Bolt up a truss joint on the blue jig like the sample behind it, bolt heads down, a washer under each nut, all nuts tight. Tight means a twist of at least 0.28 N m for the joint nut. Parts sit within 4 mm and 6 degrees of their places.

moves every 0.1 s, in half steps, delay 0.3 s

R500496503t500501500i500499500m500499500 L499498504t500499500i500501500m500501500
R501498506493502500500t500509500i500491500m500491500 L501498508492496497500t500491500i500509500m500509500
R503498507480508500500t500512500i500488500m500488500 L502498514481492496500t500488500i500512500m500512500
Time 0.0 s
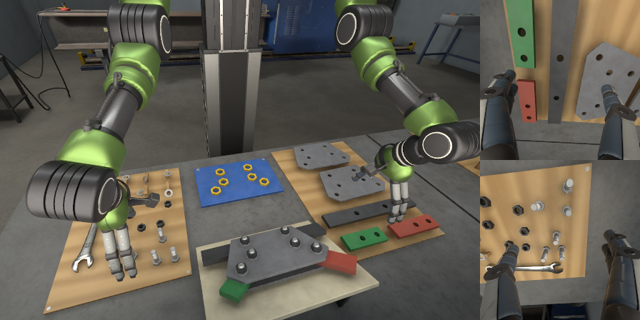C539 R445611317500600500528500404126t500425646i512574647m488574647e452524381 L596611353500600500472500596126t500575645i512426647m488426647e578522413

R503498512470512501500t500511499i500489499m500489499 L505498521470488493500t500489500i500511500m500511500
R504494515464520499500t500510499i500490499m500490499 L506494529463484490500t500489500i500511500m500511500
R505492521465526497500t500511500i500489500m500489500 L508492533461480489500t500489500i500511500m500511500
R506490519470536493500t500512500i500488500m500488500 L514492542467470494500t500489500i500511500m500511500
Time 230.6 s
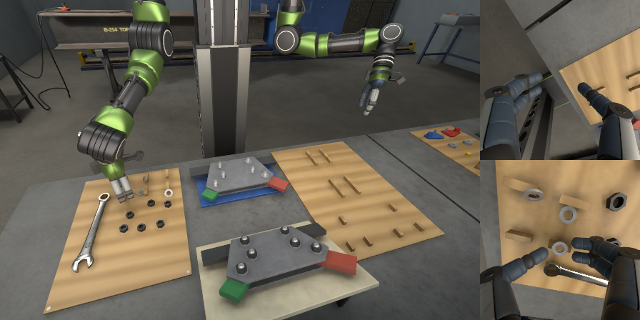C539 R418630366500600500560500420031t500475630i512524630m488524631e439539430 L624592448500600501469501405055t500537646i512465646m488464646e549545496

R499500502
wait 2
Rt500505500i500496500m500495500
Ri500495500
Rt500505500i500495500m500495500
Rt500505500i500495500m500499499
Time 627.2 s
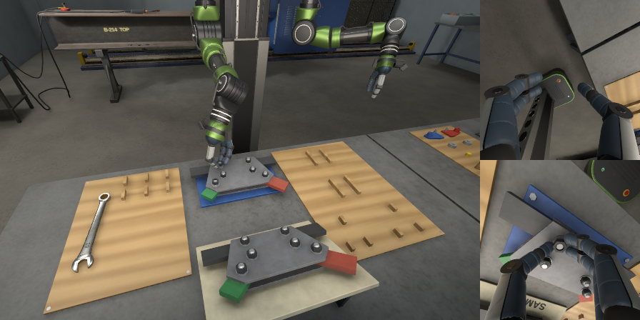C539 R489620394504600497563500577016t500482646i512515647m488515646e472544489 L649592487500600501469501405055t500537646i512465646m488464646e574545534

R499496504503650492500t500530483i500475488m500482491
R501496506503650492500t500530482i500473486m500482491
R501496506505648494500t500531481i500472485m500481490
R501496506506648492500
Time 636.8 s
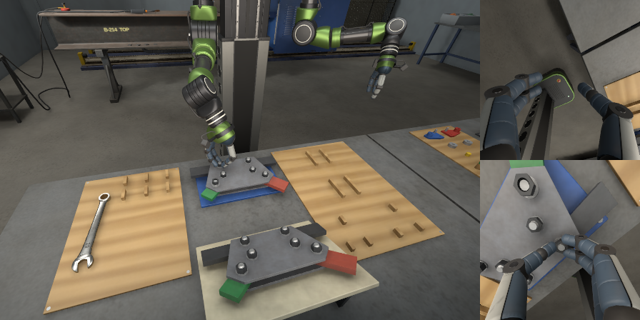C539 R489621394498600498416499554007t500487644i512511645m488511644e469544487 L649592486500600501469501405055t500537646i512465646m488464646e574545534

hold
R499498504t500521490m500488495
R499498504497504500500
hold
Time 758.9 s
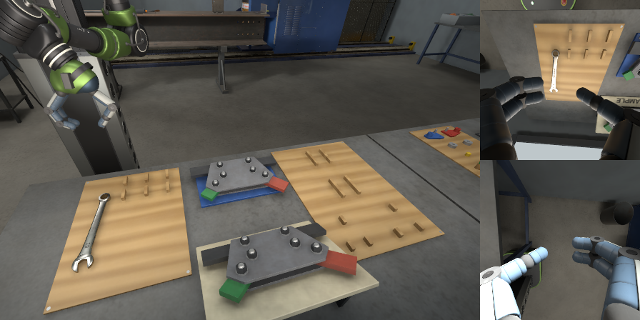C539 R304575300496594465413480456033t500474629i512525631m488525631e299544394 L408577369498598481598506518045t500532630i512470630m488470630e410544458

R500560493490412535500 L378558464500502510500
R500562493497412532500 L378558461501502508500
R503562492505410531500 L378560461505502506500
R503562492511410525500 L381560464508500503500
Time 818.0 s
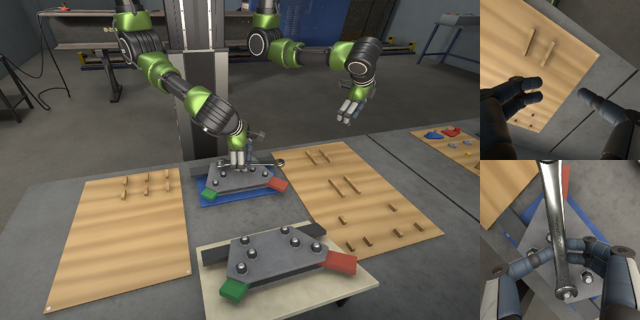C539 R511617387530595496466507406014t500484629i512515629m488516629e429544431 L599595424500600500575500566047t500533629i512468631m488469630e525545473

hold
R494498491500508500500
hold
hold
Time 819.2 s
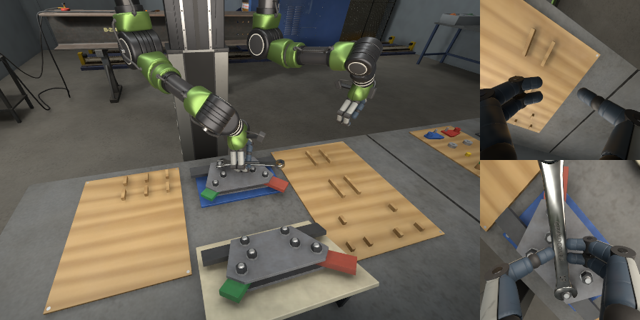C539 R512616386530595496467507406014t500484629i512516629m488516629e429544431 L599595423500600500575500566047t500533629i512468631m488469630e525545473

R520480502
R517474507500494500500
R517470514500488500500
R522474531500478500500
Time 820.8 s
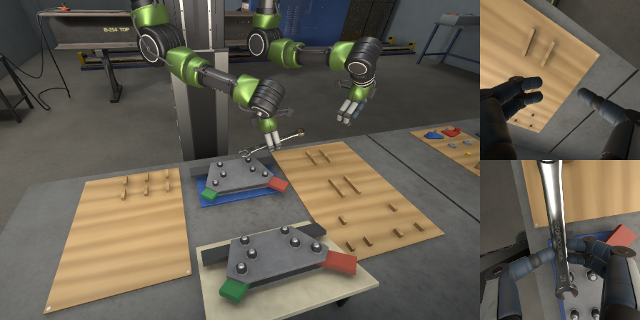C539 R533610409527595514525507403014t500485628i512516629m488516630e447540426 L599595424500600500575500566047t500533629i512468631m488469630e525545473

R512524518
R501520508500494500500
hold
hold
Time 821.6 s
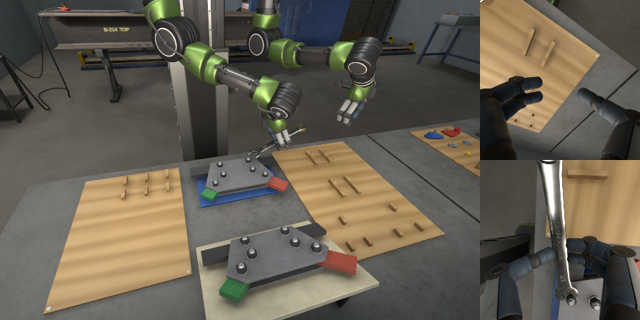C539 R538615417524595519545507411014t500485628i512516630m488516630e458535424 L599595424500600500575500566047t500533629i512468631m488469630e525545473

R482502494498494499500
R481504492
R483502490
R485502489
R487502491
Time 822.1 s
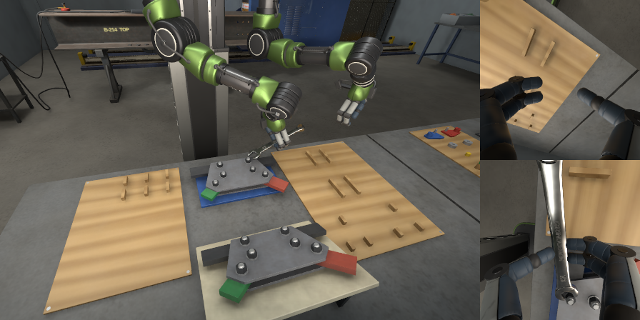C539 R537615416523595519547506412014t500485628i512516630m488516630e457536424 L599595424500600500575500566047t500533629i512468631m488469630e525545473

R487504491
R487504491
R489502492
hold
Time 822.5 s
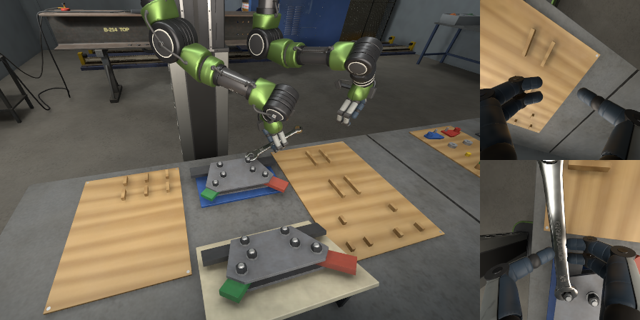C539 R535616414524595519547506412014t500485628i512516630m488516630e456536424 L599595424500600500575500566047t500533629i512468631m488469630e525545473

R494500498
hold
hold
hold
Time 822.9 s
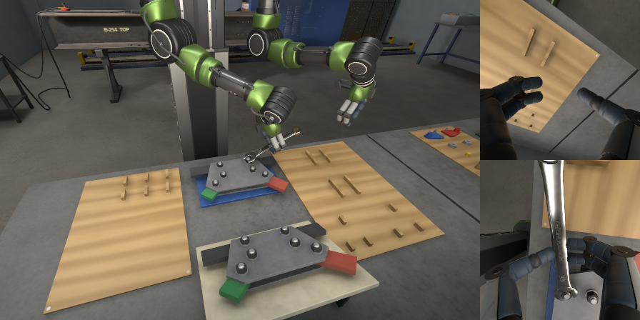C539 R534616413524595519547506412014t500485628i512516630m488516630e455536423 L599595424500600500575500566047t500533629i512468631m488469630e525545473

R501498491500512500500
R506498482500524500500
R509496474500534500500
R508496471500538500500
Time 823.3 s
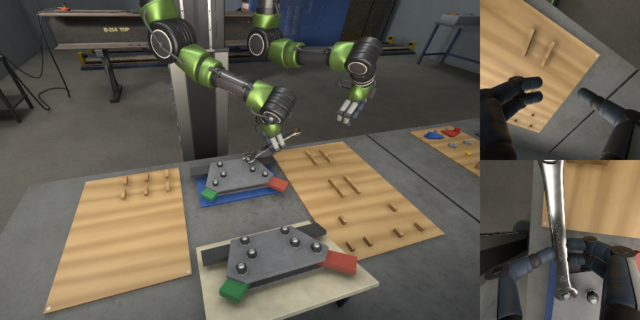C539 R533617413524595519547506412014t500485628i512516630m488516630e455536423 L599595424500600500575500566047t500533629i512468631m488469630e525545473

R508496469500540500500
R507498470500538500500
R502498480500528500500
hold
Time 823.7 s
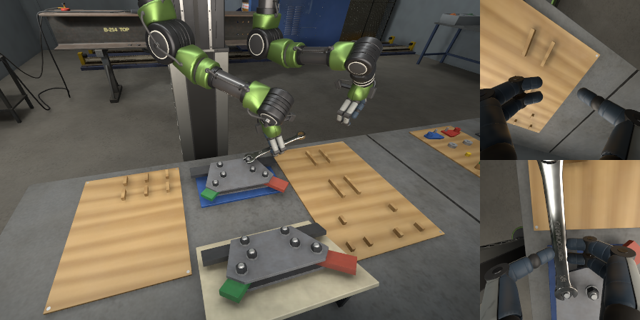C539 R535617409526595515531506405014t500485628i512516630m488516630e454537423 L599595424500600500575500566047t500533629i512468631m488469630e525545473

hold
hold
hold
R499498492498508499500
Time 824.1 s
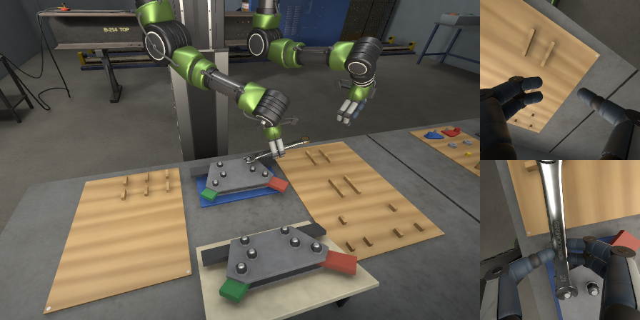C539 R536617406528595511516506402014t500485628i512516630m488516630e452538423 L599595424500600500575500566047t500533629i512468631m488469630e525545473

R499498487498516499500
R498498482500522500500
R500496480500522500500
R499498484500516500500
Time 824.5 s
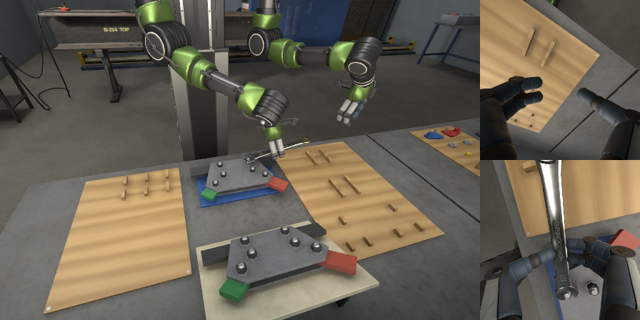C539 R536617405528595509513506401014t500485628i512516630m488516630e451538423 L599595424500600500575500566047t500533629i512468631m488469630e525545473

R497498490
hold
hold
hold
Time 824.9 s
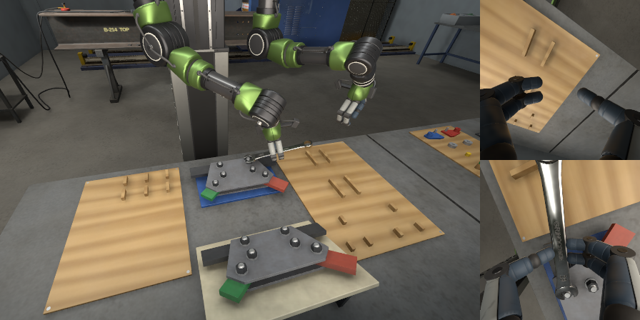C539 R536616403529595507503506400014t500485628i512516630m488516630e450539423 L599595424500600500575500566047t500533629i512468631m488469630e525545473

hold
R497498493500508500500
R497498488500516500500
R496498482498522499500
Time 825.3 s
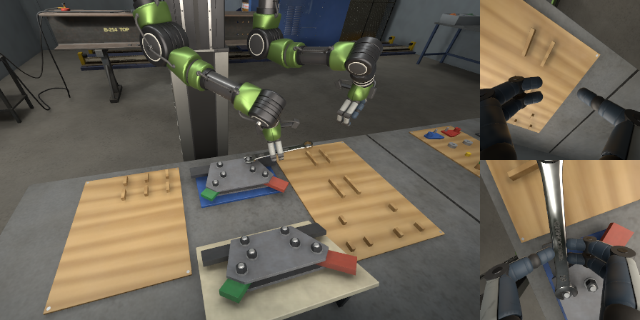C539 R536616402529595506502506400014t500485628i512516630m488516630e449539423 L599595424500600500575500566047t500533629i512468631m488469630e525545473

R494498481498524499500
R494498484501518498500
hold
hold
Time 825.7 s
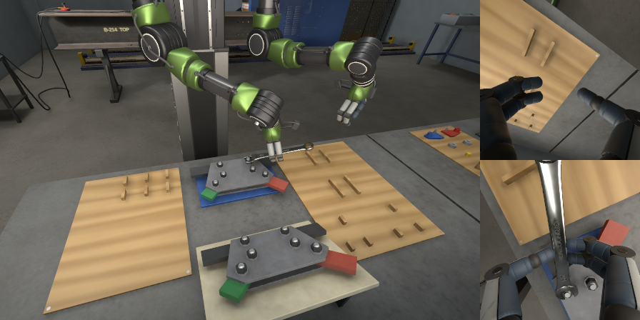C539 R536616400530595503493506400014t500484629i512515630m488516630e448539424 L599595424500600500575500566047t500533629i512468631m488469630e525545473

R495498496500502500500
hold
hold
R496498492498508499500
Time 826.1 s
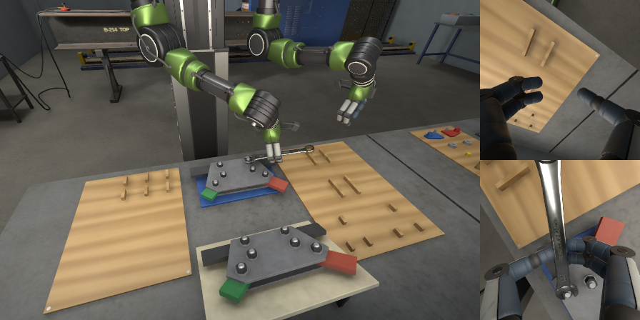C539 R536616399530595503488506401014t500484629i512515630m488516630e447540424 L599595424500600500575500566047t500533629i512468631m488469630e525545473

R495500487498514499500
R495500487500514500500
hold
R496498492500504500500
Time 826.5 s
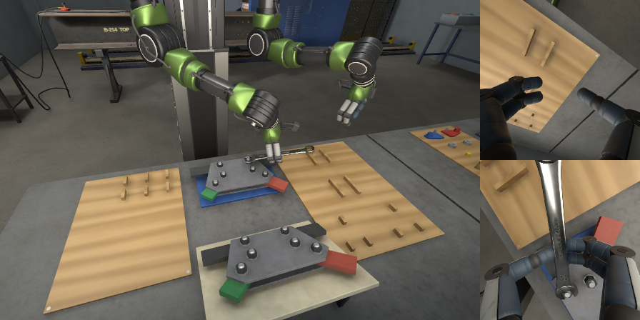C539 R536616398530595501485506401014t500484629i512515630m488516630e446540424 L599595424500600500575500566047t500533629i512468631m488469630e525545473

hold
hold
hold
R497498508500492500500
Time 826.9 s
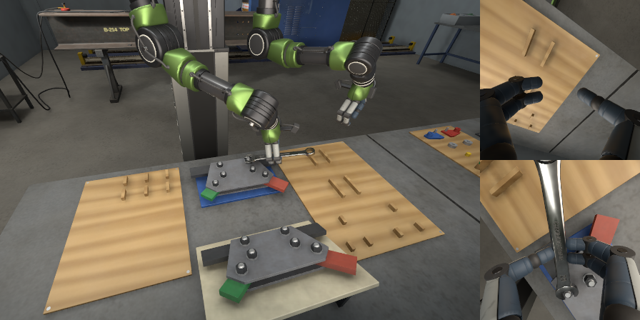C539 R536616397530595500481506402014t500484629i512515630m488516630e446540424 L599595424500600500575500566047t500533629i512468631m488469630e525545473

R499498514500484500500
R506496516500484500500
R511494513
R516490509
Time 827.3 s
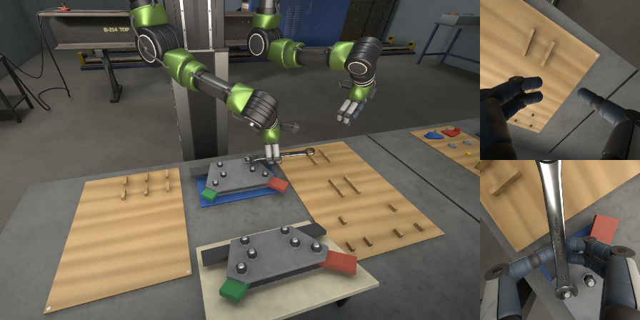C539 R536616398530595501483506402014t500485628i512516630m488516630e446540424 L599595424500600500575500566047t500533629i512468631m488469630e525545473

R519488508t500512493i500492496m500491495
R520484507
R519480504
R518472496500496500500
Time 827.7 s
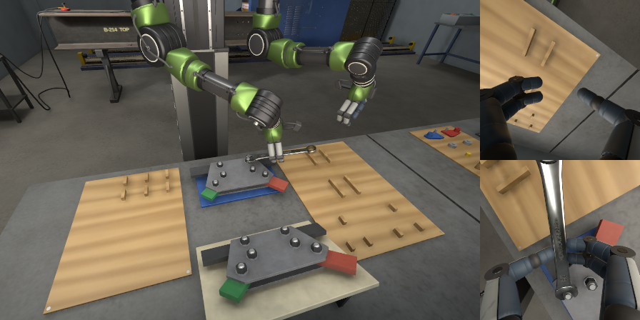C539 R538616399530595502488506401014t500485628i512516630m488516630e448539424 L599595423500600500575500566047t500533629i512468631m488469630e525545473

R519468487500490500500
R528478468500480500500
R534494456500474500500
R527510463500478500500
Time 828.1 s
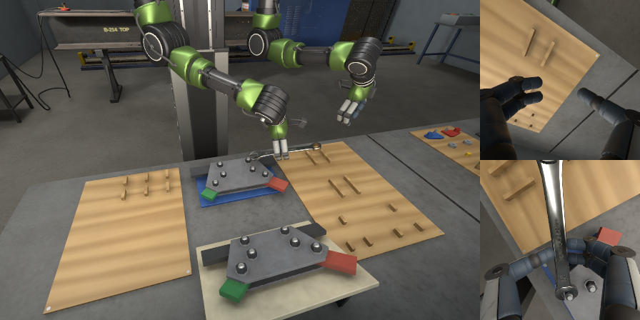C539 R541613399530595502489506401014t500485628i512516630m488516630e450538423 L599595424500600500575500566047t500533629i512468631m488469630e525545473

R515518476500486500500
R501516491
hold
hold
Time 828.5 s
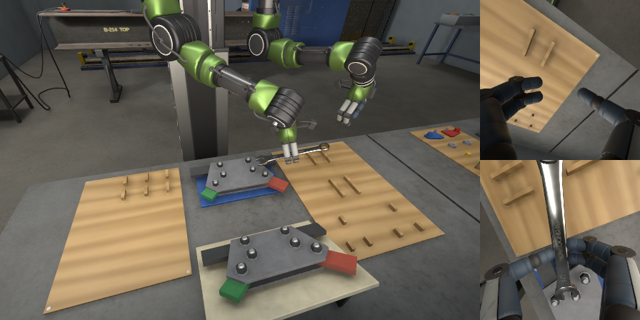C539 R546612393529595506501506400014t500485628i512516630m488516630e459533417 L599595424500600500575500566047t500533629i512468631m488469630e525545473

hold
hold
hold
R492502494500504500500
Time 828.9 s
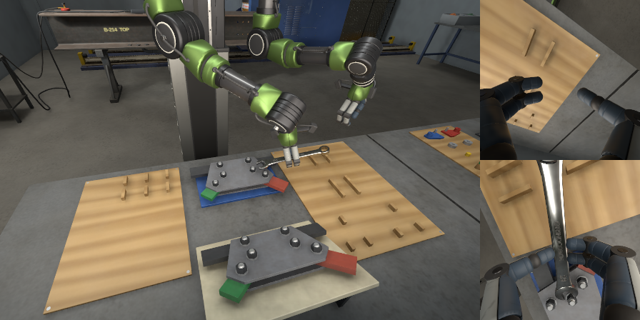C539 R547614393529595506502506400014t500485628i512516630m488516630e462531415 L599595424500600500575500566047t500533629i512468631m488469630e524545473

R484504488500508500500
R478506486
R478504489
R480504493
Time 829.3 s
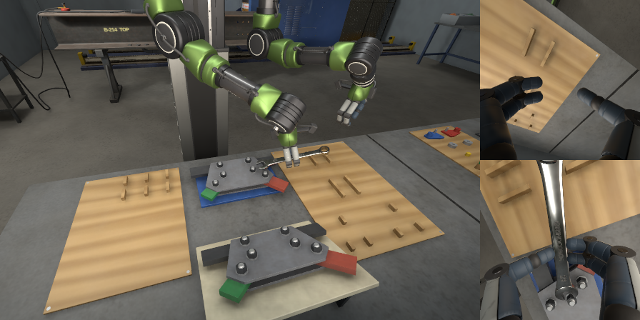C539 R546614392529595506502506400014t500485628i512516630m488516630e462531414 L599595424500600500575500566047t500533629i512468631m488469630e525545473

R481504496
R481504496
R481502496
R481502496
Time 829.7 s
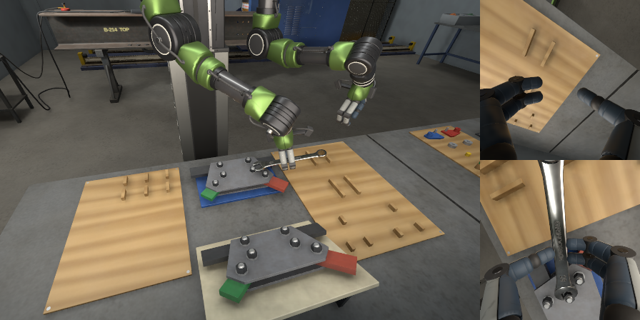C539 R543616390530595506499506400014t500485628i512516630m488516630e460532415 L599595424500600500575500566047t500533629i512468631m488469630e524545473

R480504498
hold
hold
hold
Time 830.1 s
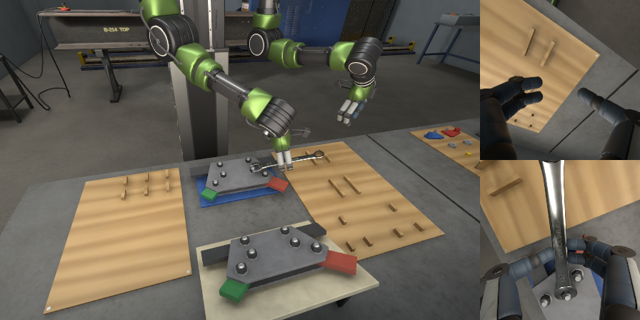C539 R541616390530595505499506400014t500485628i512516630m488516629e457533415 L600595424500600500575500566047t500533629i512468631m488469630e525545473

hold
hold
hold
R497498490500512500500
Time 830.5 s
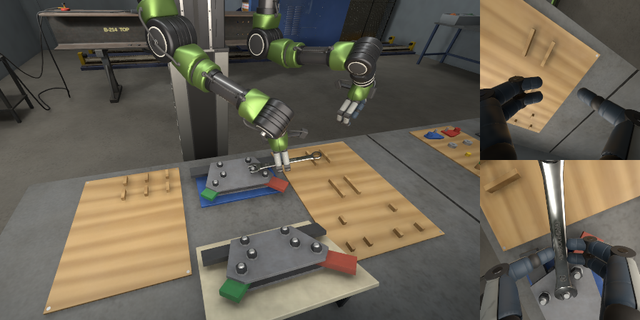C539 R540617389529595505499506400014t500485628i512516630m488516629e457533415 L599595424500600500575500566047t500533629i512468631m488469630e524545473

R496496482500524500500i500491495m500490495
R494496474498532499500
R494496471498536499500
R492498470500538500500
R491498471500538500500
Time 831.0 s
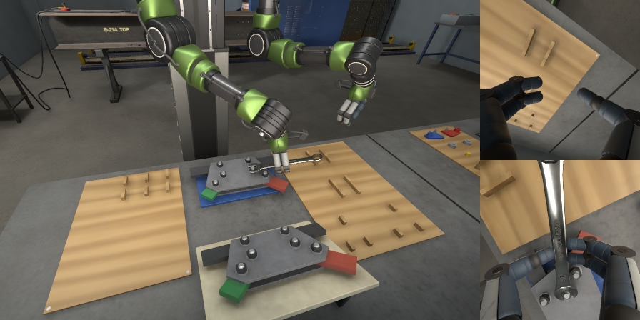C539 R540617387530596502489506401014t500485628i512516630m488516629e455534416 L599595424500600500575500566047t500533629i512468631m488469630e525545473

R489498470500538500500
R487498471498536499500
R489498477498526499500
hold
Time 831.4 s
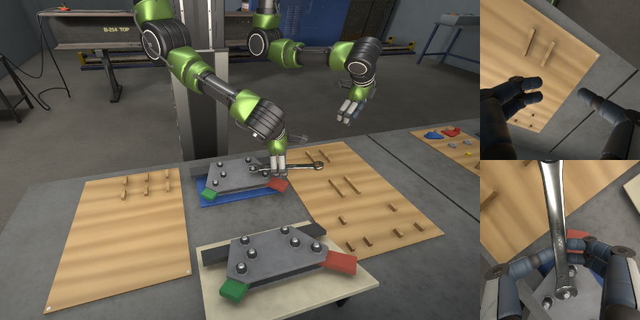C539 R539617383529596497472506404014t500485628i512516629m488516629e453536417 L599595424500600500575500566047t500533629i512468631m488469630e525545473

hold
hold
hold
hold
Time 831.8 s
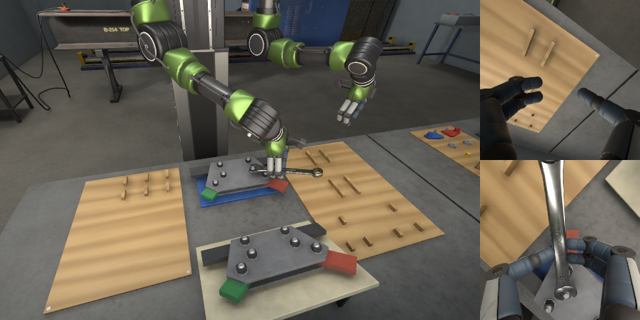C539 R538617380529596493459505409014t500485628i512516630m488516629e449537418 L599595424500600500575500566047t500533629i512468631m488469630e525545473

R491496491500516500500
R487496481500528500500
R487496481501526498500
hold
